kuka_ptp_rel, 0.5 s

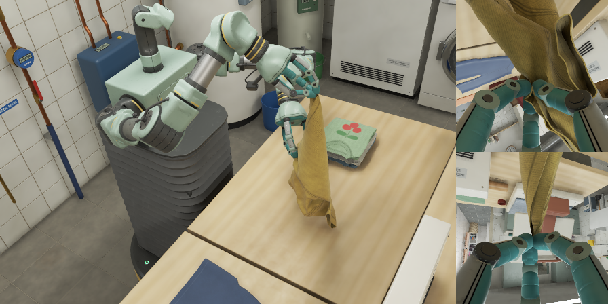R joints 117 20 -62 77 110 -111 13, 622 -65 1285, 73 27 -62, 0 92 39, 0, tips 0 -6 147, 6 5 146, -7 1 147. L joints 85 31 -67 113 -136 74 102, 562 -18 1026, 53 -63 -57, 77 64 0, 3, tips 0 8 148, 8 -5 148, -8 -6 149. Torso joints 254. Base. Camera 1013 -897 1900, -47 59 -65, 83 56 -9

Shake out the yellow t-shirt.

R: PTP_REL {A1 -0.02, A2 -0.02, A3 0.01, A4 -0.05, A5 -0.03, A6 0.02, A7 -0.05}
R: GRIP(34.7)
L: PTP_REL {A1 2.94, A2 1.47, A3 0.23, A4 3.97, A5 -1.63, A6 5.55, A7 4.63}
L: GRIP(0.0)
